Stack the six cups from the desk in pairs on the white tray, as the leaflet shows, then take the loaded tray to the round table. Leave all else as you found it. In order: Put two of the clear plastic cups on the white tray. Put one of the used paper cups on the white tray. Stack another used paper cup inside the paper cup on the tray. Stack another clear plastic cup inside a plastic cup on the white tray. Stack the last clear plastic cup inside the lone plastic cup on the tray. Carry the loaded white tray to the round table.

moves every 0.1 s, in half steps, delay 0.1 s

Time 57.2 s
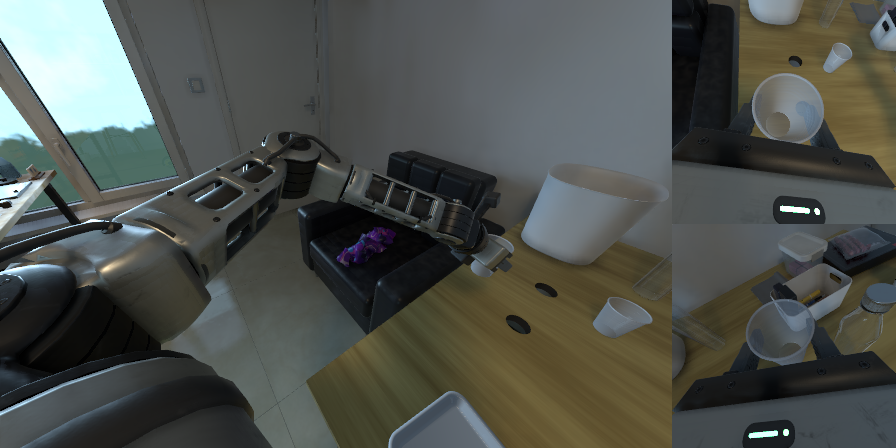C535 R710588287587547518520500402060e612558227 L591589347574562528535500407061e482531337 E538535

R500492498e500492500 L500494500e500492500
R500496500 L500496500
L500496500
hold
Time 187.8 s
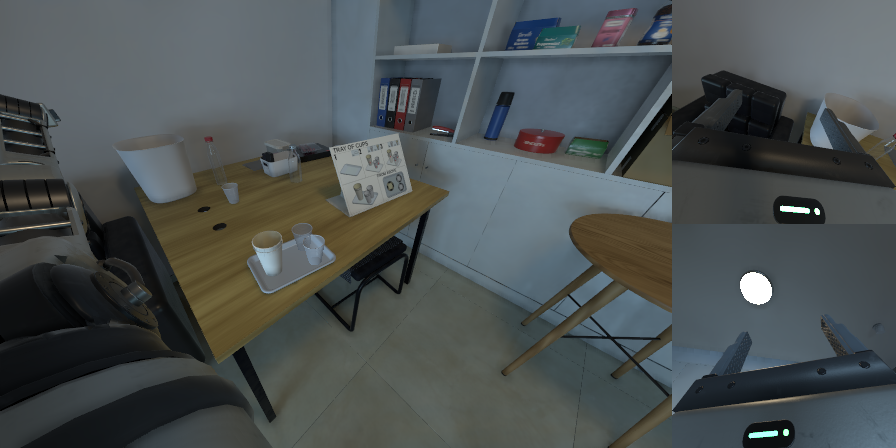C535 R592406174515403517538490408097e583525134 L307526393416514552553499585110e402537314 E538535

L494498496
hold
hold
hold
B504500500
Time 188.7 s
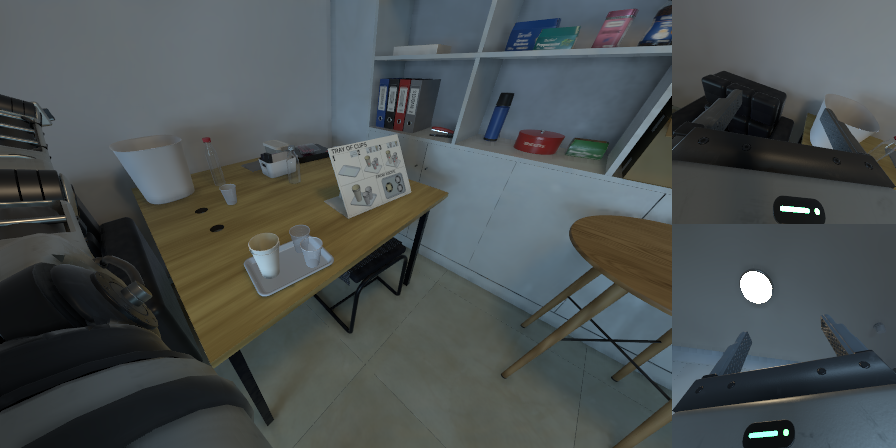C535 R592406174515403517538490408097e584525136 L306526392416514552553500585110e403536316 E538535

B546500500
B552500500
B557500500
B562500500
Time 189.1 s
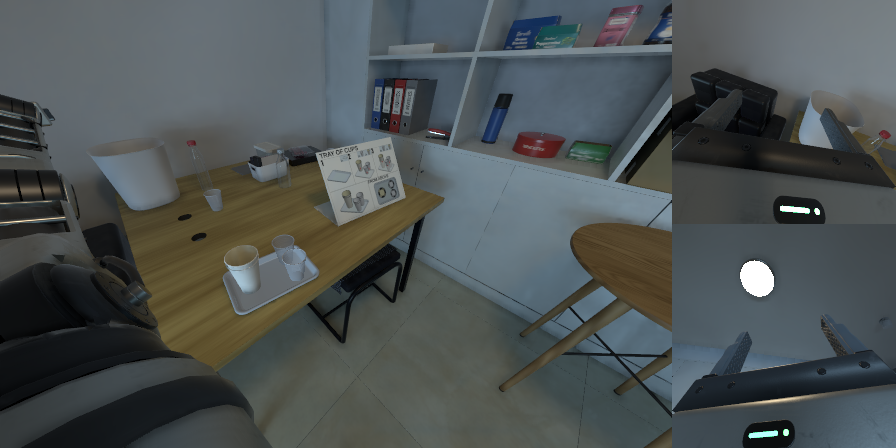C535 R592406174515403517538490408097e585525137 L306526392416514552553500585110e404536317 E538535

B565500500
B567500500
B567500500
B567500500
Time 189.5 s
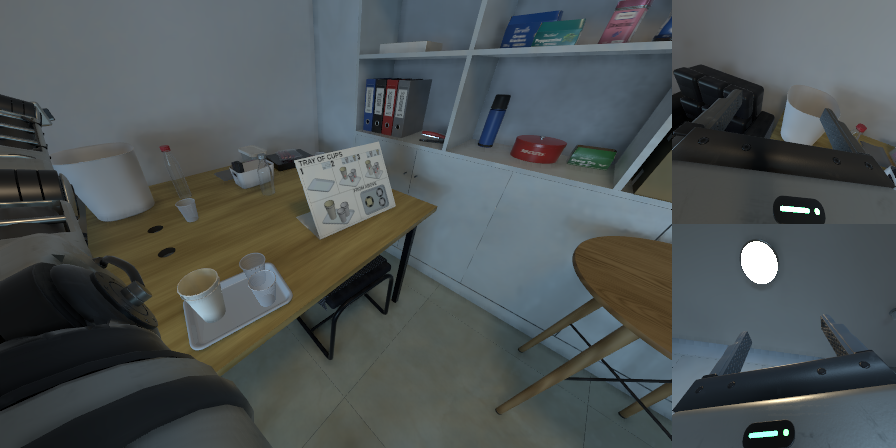C535 R592406174515403517538490408097e585525137 L306526392416514552553500585110e404536317 E538535

B565500500
B562500500
B558500500
B552500500
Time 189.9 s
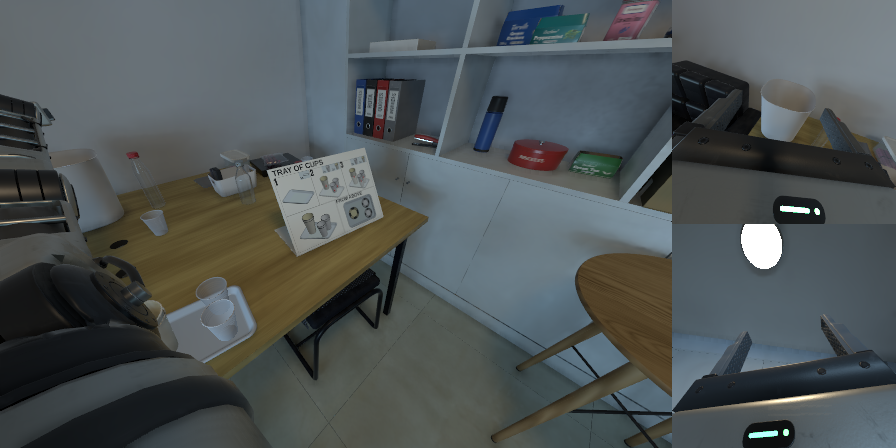C535 R592406174515403517538490408097e585525136 L306526392416514552553500585110e403536316 E538535

B546500500
B539500500
B530500500
B521500500
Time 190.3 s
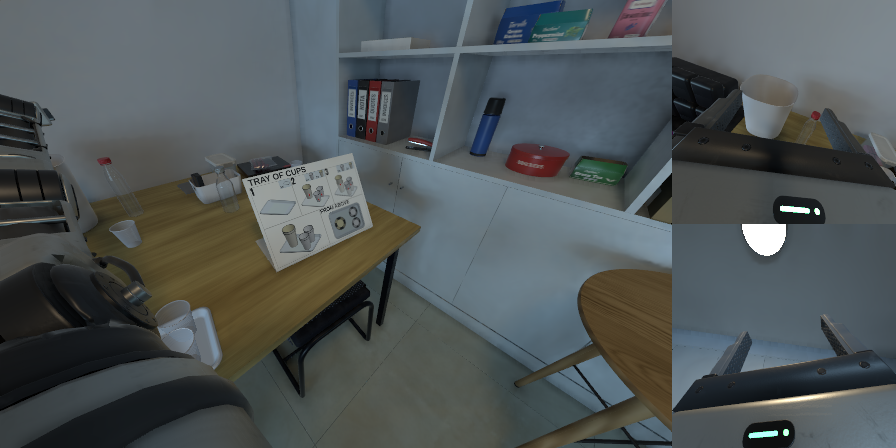C535 R592406175515403517538490408097e583525135 L306526392416514552552500585110e402536315 E538535

B513500500
hold
B506500501
B514500501
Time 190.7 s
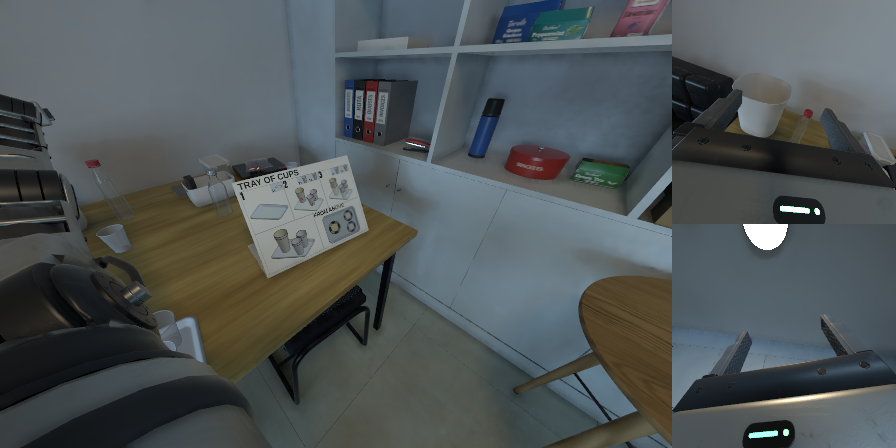C535 R592406174515403517538490408097e583525134 L306526392416514552552500585110e402536314 E538535

B524500500
B533500500
B541500500
B547500500
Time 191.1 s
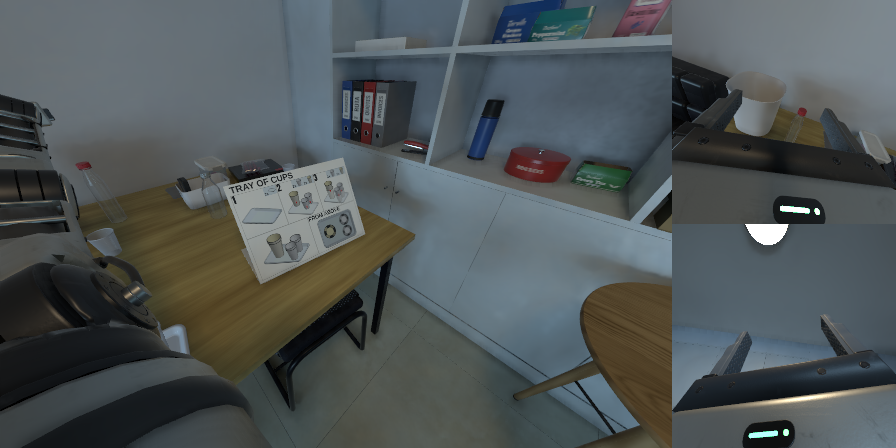C535 R592406174515403517538490408097e584525136 L306526392416514552553500585110e403536316 E538535

B553500501
B559500501
B563500501
B565500500
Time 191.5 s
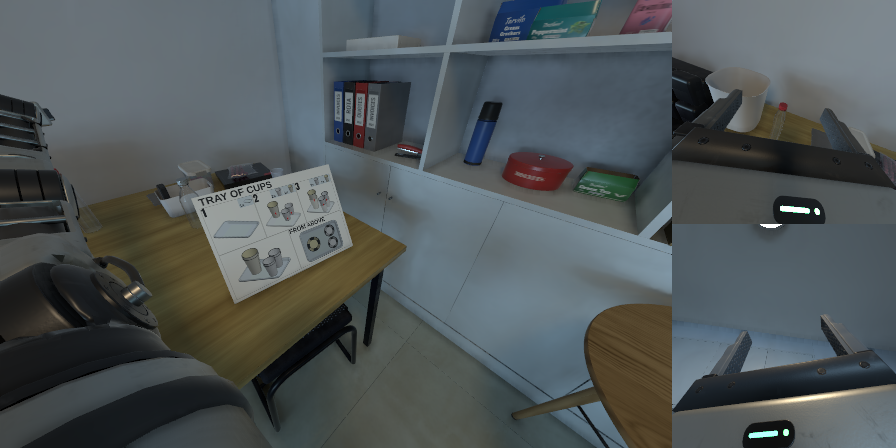C535 R592406174515403517538490408097e585525137 L306526392416514552553500585110e404536317 E538535

B567500500
B568500501
B567500501
B565500501
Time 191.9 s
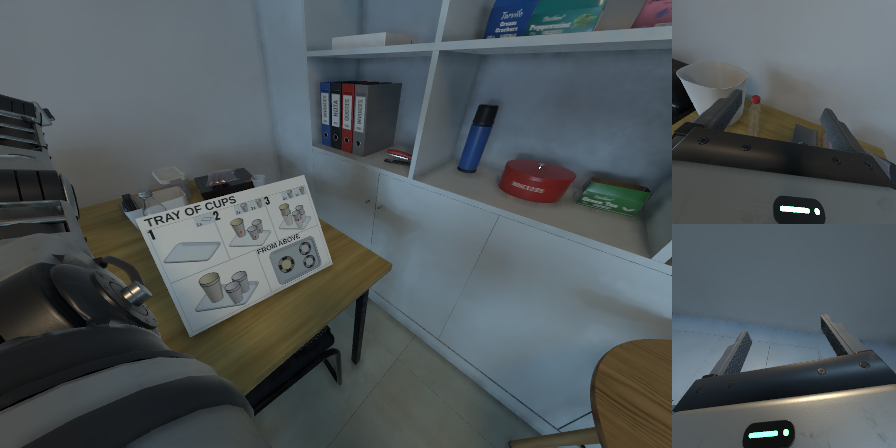C535 R592406174515403517538490408097e585525137 L306526392416514552553500585110e404536317 E538535

B562500501
B558500500
B553500500
B547500501
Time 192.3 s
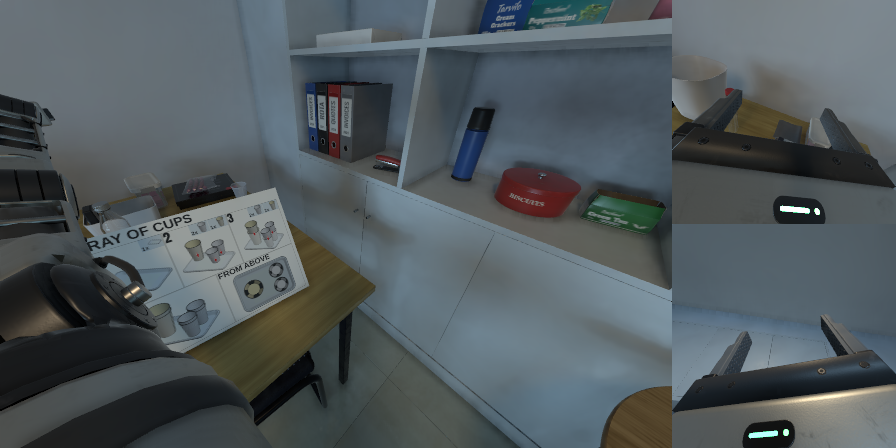C535 R592406175515403517538490408097e584525136 L306526392416514552553500585110e403536316 E538535

B540500501
B532500500
B524500500
B515500500
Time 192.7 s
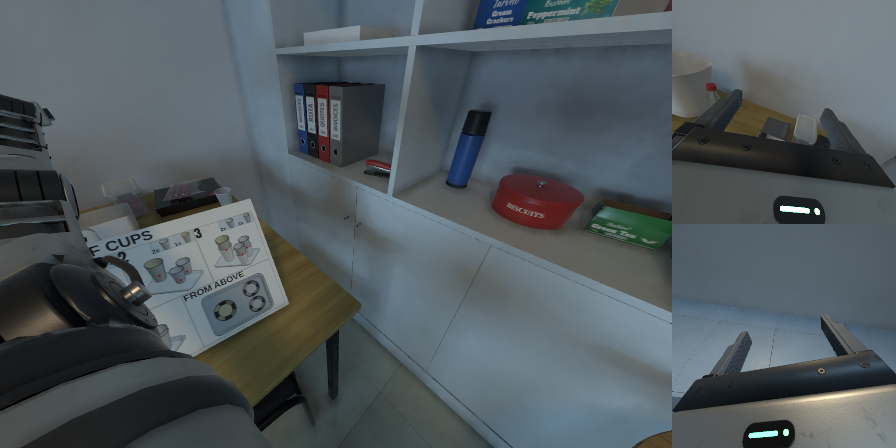C535 R592406175515403517538490408097e583525135 L306526392416514552552500585110e402536315 E538535

hold
hold
hold
hold
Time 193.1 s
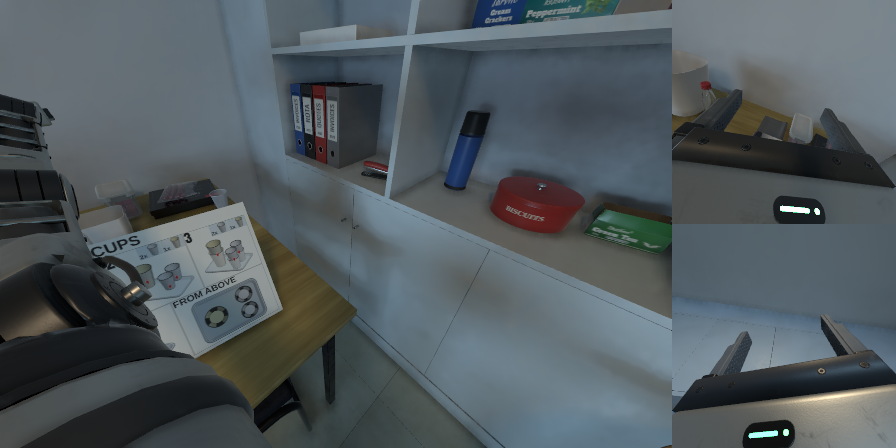C535 R592406174515403517538490408097e583525134 L306526392416514552552500585110e402536314 E538535

hold
hold
hold
B502500500
B508500500
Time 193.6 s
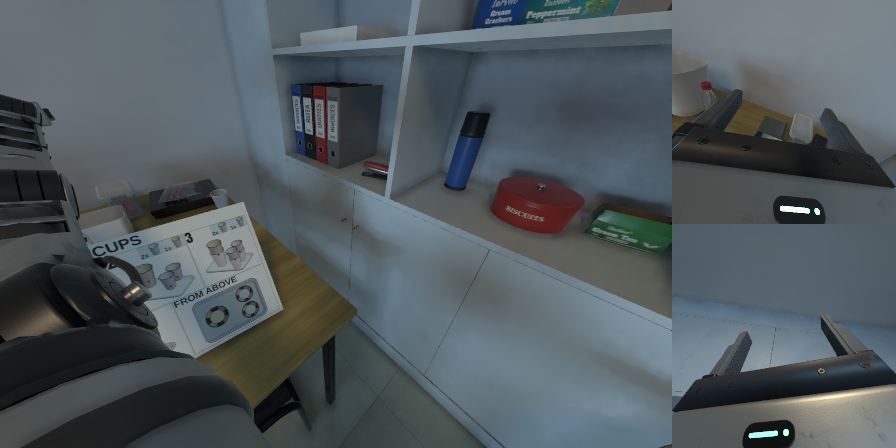C535 R592406174515403517538490408097e583525134 L306526392416514552553500585110e402536314 E538535

B517500500
B527500500
B536500500
B544500500
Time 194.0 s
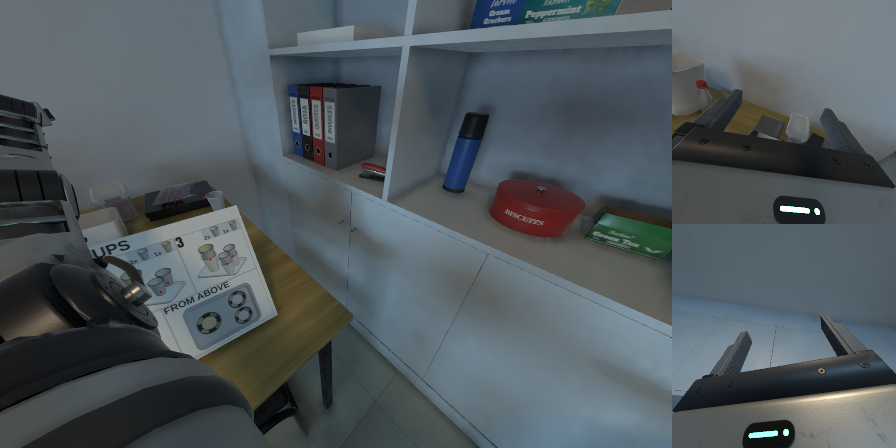C535 R592406174515403517538490408097e584525136 L306526392416514552553500585110e403536316 E538535

B551500500
B556500500
B561500500
B564500500
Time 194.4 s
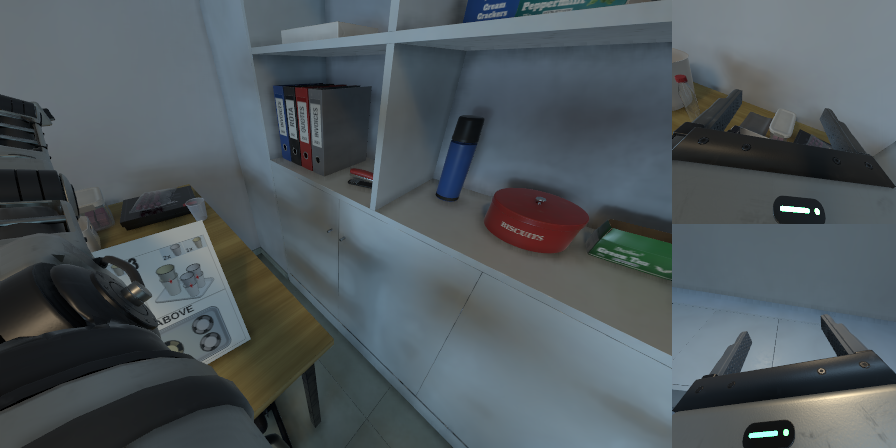C535 R592406174515403517538490408097e585525137 L306526392416514552553500585110e404536317 E538535

B566500500
B567500500
B567500500
B565500500
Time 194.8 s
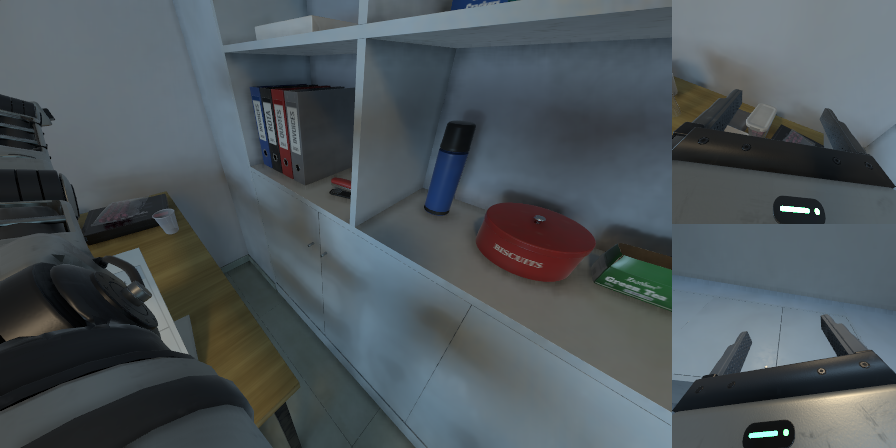C535 R592406174515403517538490408097e585525137 L306526392416514552553500585110e404536317 E538535

B561500499
B556500499
B550500500
B543500501
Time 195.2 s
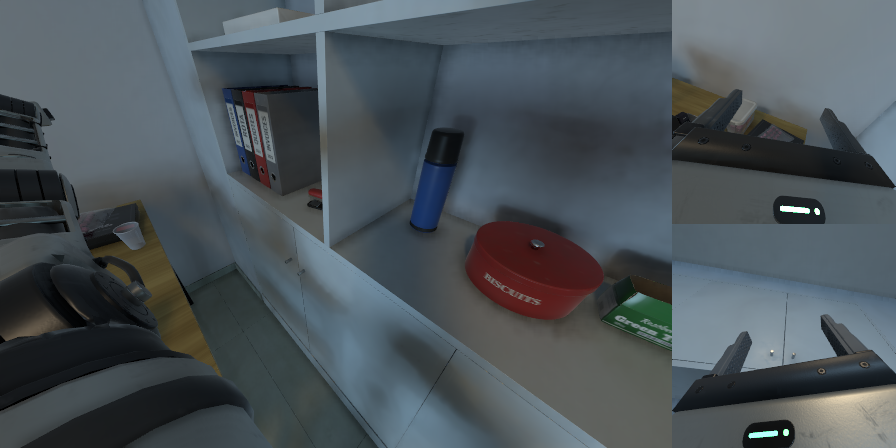C535 R592406174515403517538490408097e584525136 L306526392416514552552500585110e403536316 E538535

B535500500
B527500500
B518500500
B508500500
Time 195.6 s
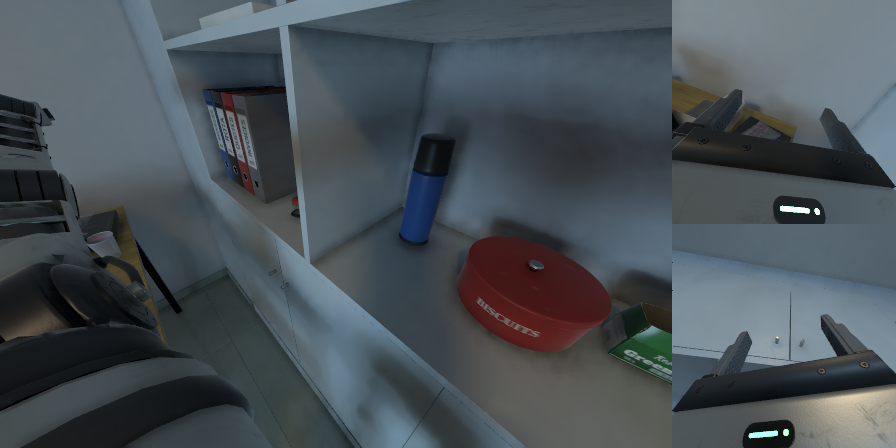C535 R592406175515403517538490408097e583525134 L306526392416514552552500585110e402536314 E538535

hold
hold
hold
hold
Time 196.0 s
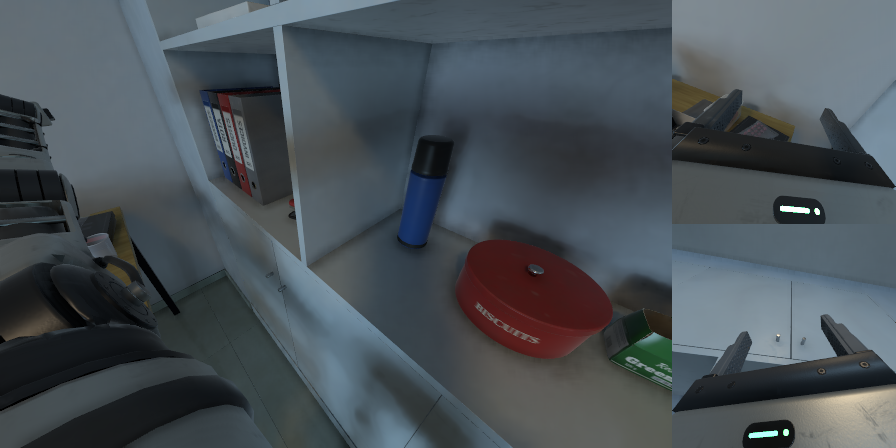C535 R592406174515403517538490408097e583525134 L306526392416514552553500585110e402536314 E538535

hold
hold
L500502500
R500506500e500506500 L500506500e500506500
R500516500e500516500 L500516500e500516500
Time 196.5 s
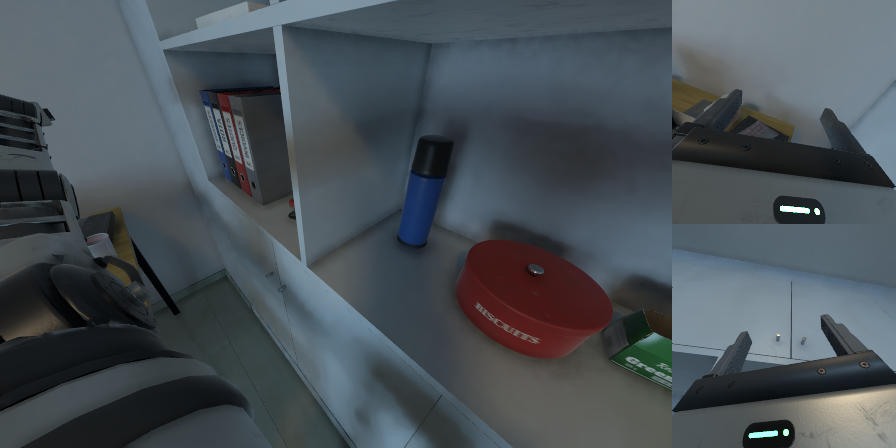C535 R592406174515403517538490408097e583525134 L306526392416514552553500585110e402536314 E538535

R500526500e500526500 L500526500e500526500
R500534500e500534500 L500534500e500534500
R500542500e500542500 L500542500e500542500
R500550500e500550500 L500550500e500550500
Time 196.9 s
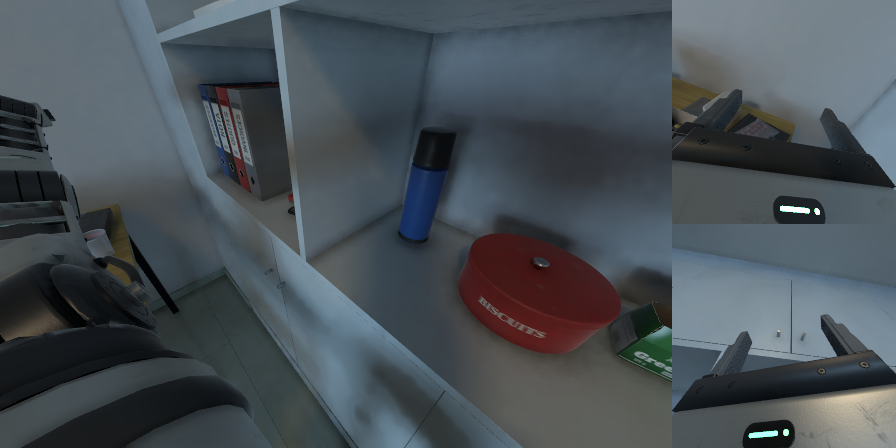C535 R592407174515403517538490408097e583527134 L306526392416514552553500585110e402538314 E538535

R500552500e500552500 L500552500e500552500
R500548500e500548500 L500548500e500548500
R500546500e500546500 L500544500e500546500
R500544500e500544500 L500542500e500544500
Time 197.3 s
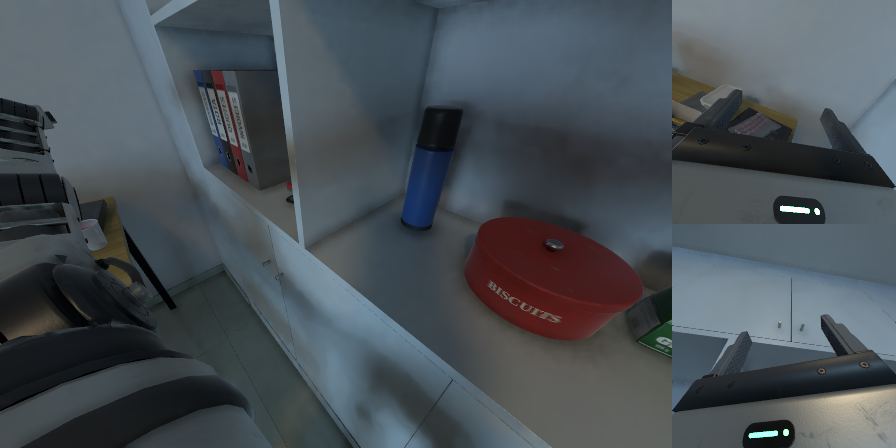C535 R592408174515403517538490408097e583528134 L306527392416514552553500585110e402539314 E538535

R500542500e500542500 L500542500e500544500
R500544500e500544500 L500546500e500546500
R500546500e500546500 L500546500e500546500
R500544500e500544500 L500544500e500544500
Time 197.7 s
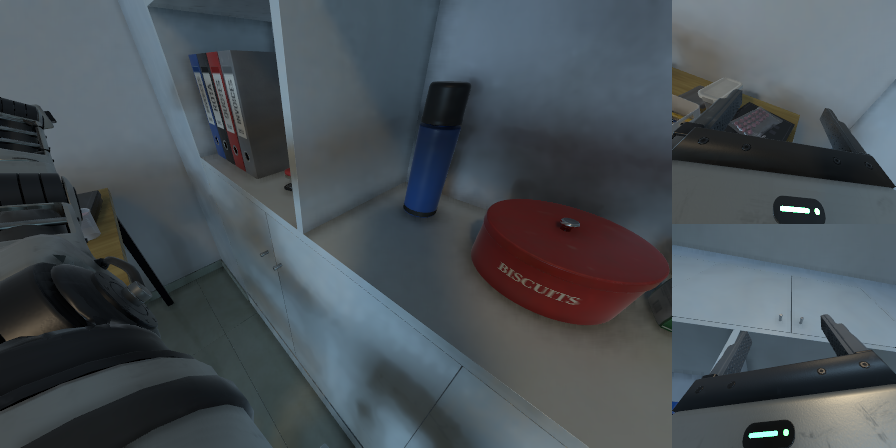C535 R592408174515403517538490408097e583528134 L306527392416514552553500585110e402539314 E538535

R500544500e500542500 L500542500e500544500
R500542500e500542500 L500542500e500544500
R500542500e500542500 L500542500e500542500
R500544500e500544500 L500544500e500544500
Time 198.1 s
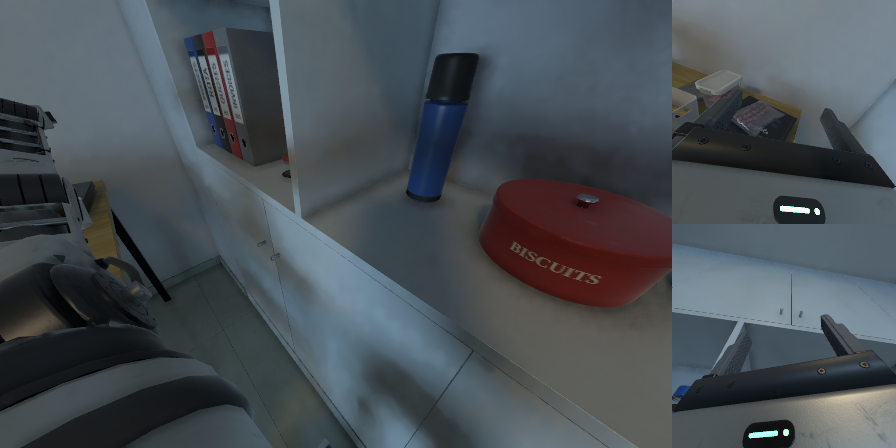C535 R592408174515403517538490408097e583527134 L306527392416514552553500585110e402538314 E538535

R500546500e500544500 L500546500e500546500
R500544500e500542500 L500544500e500544500
R500538500e500538500 L500538500e500538500
R500534500e500534500 L500536500e500536500
